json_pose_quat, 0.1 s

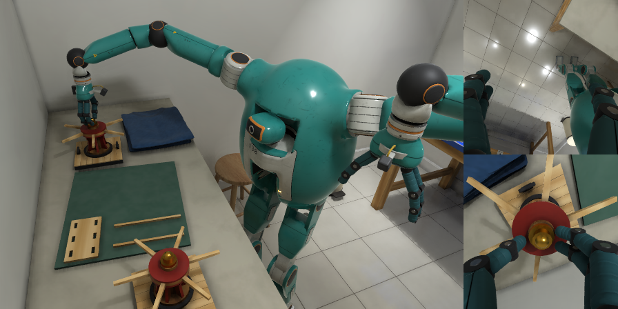R 377 -668 171, 1 2 -100, 76 65 2, 38, tips 0 -28 145, 12 27 147, -12 27 147. L 271 368 367, 0 0 -100, 0 -100 0, 126, tips 0 75 145, 12 -74 147, -12 -74 147. Base. Camera 848 466 792, -62 -54 -57, -67 74 4
{"right": {"position": [0.377, -0.668, 0.171], "rotation": [0.002, 0.420, 0.907, 0.012], "gripper": 0.038, "thumb": [0.000, -0.028, 0.145], "index": [0.012, 0.027, 0.147], "middle": [-0.012, 0.027, 0.147]}, "left": {"position": [0.271, 0.368, 0.367], "rotation": [0.000, 1.000, 0.001, 0.001], "gripper": 0.126, "thumb": [0.000, 0.075, 0.145], "index": [0.012, -0.074, 0.147], "middle": [-0.012, -0.074, 0.147]}, "base": [0.000, 0.000, 0.000]}

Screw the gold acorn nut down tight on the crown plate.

{"right": {"rotation": [0.000, 0.302, 0.953, 0.012], "index": [0.012, 0.028, 0.146]}}
